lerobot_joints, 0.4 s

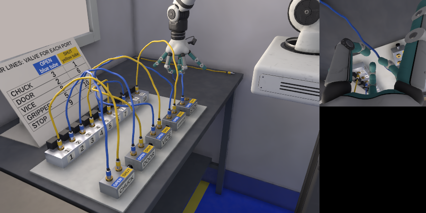R joints 19 41 106 0 34 -124, 545 -170 980, -2 0 -100, -26 96 1, 29, tips 0 -22 133, 112 -36 130, 13 18 133, -13 18 132, -111 -36 131. Torso joints 840. Base. Camera 54 900 1442, 42 -77 -47, -88 -47 -1
{"j1.pos": 19.3, "j2.pos": 41.0, "j3.pos": 105.5, "j4.pos": -0.3, "j5.pos": 34.4, "j6.pos": -124.3, "grip.pos": 18, "thumb_x.pos": 0.0, "thumb_y.pos": -22.5, "thumb_z.pos": 132.9, "index_x.pos": 112.5, "index_y.pos": -36.5, "index_z.pos": 129.6, "middle_x.pos": 13.3, "middle_y.pos": 17.5, "middle_z.pos": 132.8, "ring_x.pos": -13.3, "ring_y.pos": 18.0, "ring_z.pos": 132.4, "little_x.pos": -111.3, "little_y.pos": -35.9, "little_z.pos": 130.8, "t1.pos": 840.3, "forward.pos": 0.0, "left.pos": 0.0, "turn_left.pos": 0.0}

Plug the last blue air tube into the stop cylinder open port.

{"j1.pos": 18.2, "j2.pos": 50.2, "j3.pos": 97.5, "j4.pos": -0.2, "j5.pos": 32.6, "j6.pos": -151.9, "grip.pos": 18, "thumb_x.pos": 0.0, "thumb_y.pos": -22.4, "thumb_z.pos": 132.9, "index_x.pos": 112.8, "index_y.pos": -36.5, "index_z.pos": 129.5, "middle_x.pos": 13.2, "middle_y.pos": 17.4, "middle_z.pos": 132.7, "ring_x.pos": -13.0, "ring_y.pos": 18.3, "ring_z.pos": 132.1, "little_x.pos": -113.2, "little_y.pos": -36.5, "little_z.pos": 128.8, "t1.pos": 840.3, "forward.pos": 0.0, "left.pos": 0.1, "turn_left.pos": 0.0}
